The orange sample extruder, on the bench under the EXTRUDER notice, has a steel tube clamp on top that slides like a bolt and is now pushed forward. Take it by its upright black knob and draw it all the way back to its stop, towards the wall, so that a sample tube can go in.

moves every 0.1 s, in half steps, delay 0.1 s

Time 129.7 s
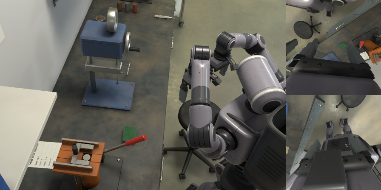C548 R592745498500600500579500561094e643723538 L558729456500600500421500439094e555709393

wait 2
L494500501502494500500
L488500503504486502500
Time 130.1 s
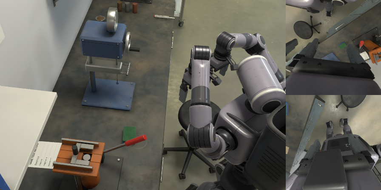C548 R592745498500600500579500561094e643723538 L558729456500600500421500439094e555709393

L478502504508476503500
L469502505510468505500
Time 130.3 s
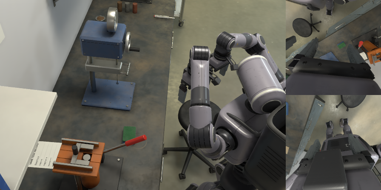C548 R592745498500600500579500561094e643723538 L556729457499600502425501434094e555709393

L459502505512458505500
L450502504516450505500
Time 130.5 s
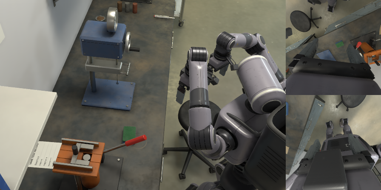C548 R592745498500600500579500561094e643723538 L552729457497600505434502425094e555709392

L440502503520442506500e494514479
L432502500522434506500e492516479
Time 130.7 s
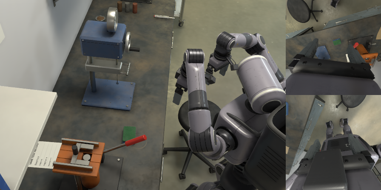C548 R592745498500600500579500561094e643723538 L547729458494599511450506414094e556710390

L422502497524428504500
L412504493526422504500
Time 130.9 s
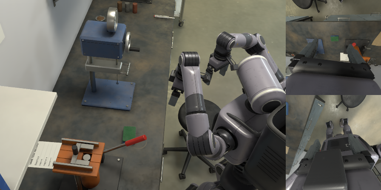C548 R592745498500600500579500561094e643723538 L539730458489598516473512405094e555712388

L405504486530418502500
L399504480532414503500e496522472
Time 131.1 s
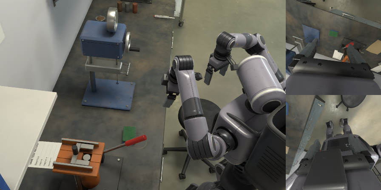C548 R592745498500600500579500561094e643723538 L530730457482596521500522402094e555713385

L392506473536410501500e492524471
L388510467538408501500e494526471
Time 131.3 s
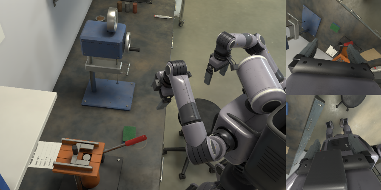C548 R592745498500600500579500561094e643723538 L519730454474593526530533411094e554715382

L387512458540408501500e495526469
L388516452542410502500e494528471
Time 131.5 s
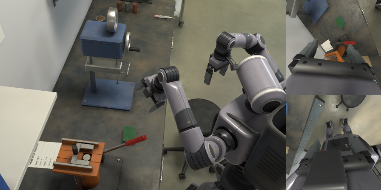C548 R592745498500600500579500561094e643723538 L507732451465589529557545431094e554718379

L388518446544412500500e494530471
L391522441544414500500e494530473
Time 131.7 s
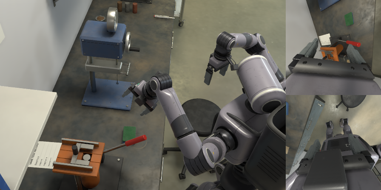C548 R592745498500600500579500561094e643723538 L495733445456585529575553460094e553721376

L395526437546416502500e494530475
L401530438546420502500e494532475
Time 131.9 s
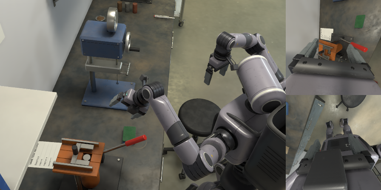C548 R592745498500600500579500561094e643723538 L484736439447580528582556494094e552724373

L407532438546426502500e492532479
L415534441546430504500e492532479
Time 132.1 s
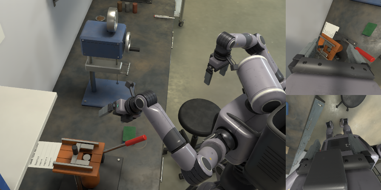C548 R592745498500600500579500561094e643723538 L474739432439576525579555526094e552728371

L423538441544436504500e494532481
L430538446544442506500e493530483
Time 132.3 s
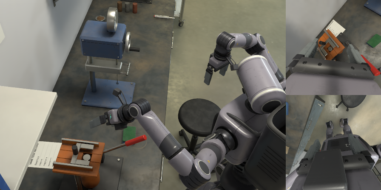C548 R592745498500600500579500561094e643723538 L465743426433571521569549553094e550731369

L436538450542448505500e493528485
L445538459540454505500e493526487
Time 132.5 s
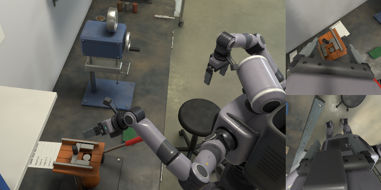C548 R592745498500600500579500561094e643723538 L458747421428567518555540573094e550734367

L453538464536460505500e493526489
L458536470534464505500e493524491
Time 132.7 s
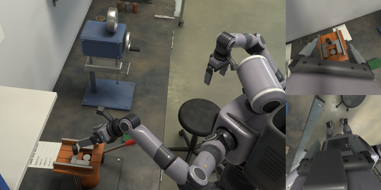C548 R592745498500600500579500561094e643723538 L453751416424563516542530586094e549737366

L464532475530468504500e493520493
L470530479526474504500
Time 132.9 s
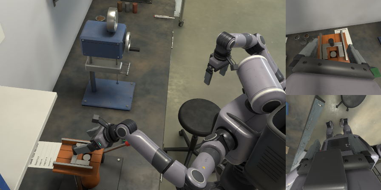C548 R592745498500600500579500561094e643723538 L448755413421560513530520593094e548740365

L475526484524480504500
L479524486520484504500
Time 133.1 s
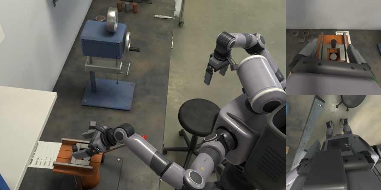C548 R592745498500600500579500561094e643723538 L445758411419558512522511597094e547741364

L485518491516486503500
L488514495512490503500
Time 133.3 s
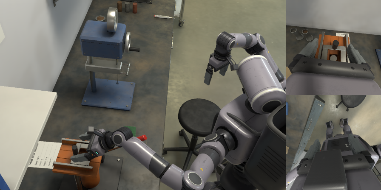C548 R592745498500600500579500561094e643723538 L443760410418556511517505599094e547743364

L494510498508494501500
L496504498
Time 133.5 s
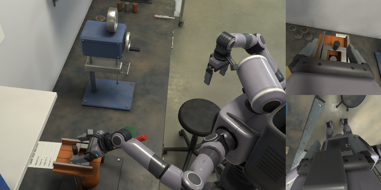C548 R592745498500600500579500561094e643723538 L442761410417555511513501599094e547743364

hold
hold
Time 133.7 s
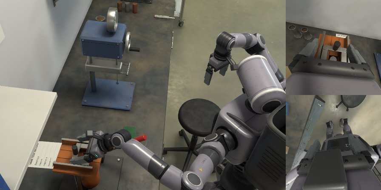C548 R592745498500600500579500561094e643723538 L442762409417555511513500599094e546744364

hold
L498504502500500500489
L494508505500500500476
L489512509
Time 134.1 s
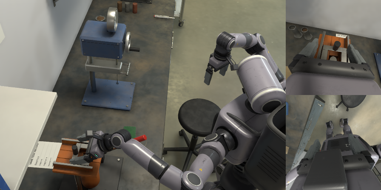C548 R592745498500600500579500561094e643723538 L442762410417555511513500599094e546744364

L485516511500500500463
L483518511
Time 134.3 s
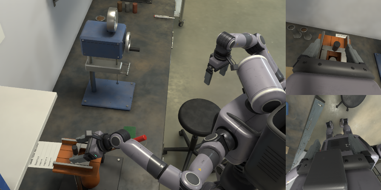C548 R592745498500600500579500561094e643723538 L441763410417555511513500599070e545744364

L483518511500500500491
L487514511
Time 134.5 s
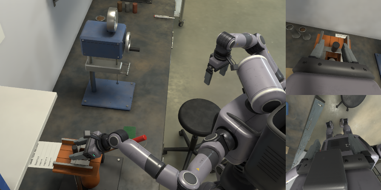C548 R592745498500600500579500561094e643723538 L439765411417555511513500599057e543745365

L489512509500500502493
L492508505
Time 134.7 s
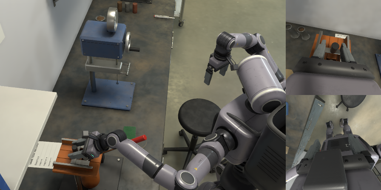C548 R592745498500600500579500561094e643723538 L437767413417555511513500599048e542746366

L494506503
hold
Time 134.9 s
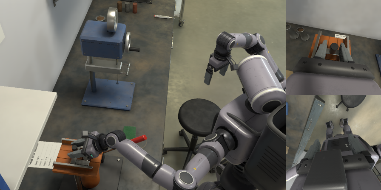C548 R592745498500600500579500561094e643723538 L436768413417554511513500599041e541747367

hold
L500500500500500500460
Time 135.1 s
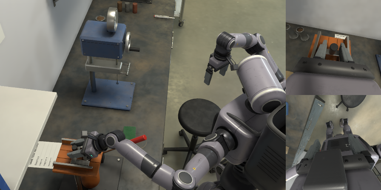C548 R592745498500600500579500561094e643723538 L436768414417554511513500599041e541747367

hold
hold
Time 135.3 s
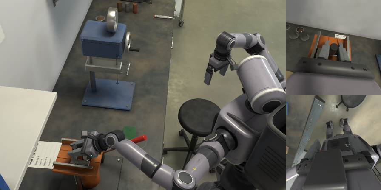C548 R592745498500600500579500561094e643723538 L436768413417554511513500599026e541747367

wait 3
L498500500
L494500501
L488500501
